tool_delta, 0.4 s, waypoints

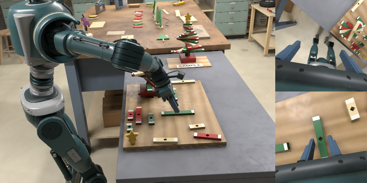R 118 649 1075, 41 91 -1, -2 0 -100, 36. L -125 278 1481, 0 100 0, 44 0 -90, 110. Base. Camera 708, -3 47 88, 100 7 0

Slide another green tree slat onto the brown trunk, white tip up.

R491498517501500499500 L500500500
